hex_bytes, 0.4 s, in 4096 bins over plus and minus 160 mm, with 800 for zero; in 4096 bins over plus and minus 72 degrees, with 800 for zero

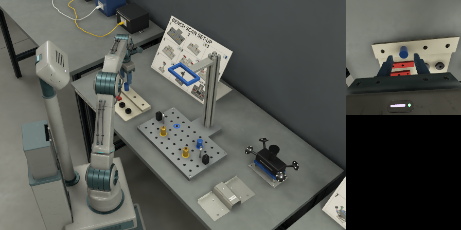R -212 1413 1673, 0 100 0, 62 0 -78, 50. Base. Camera 1504, 1 70 71, 100 -2 0

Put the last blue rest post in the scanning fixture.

7EE8119788008008008BD800800800
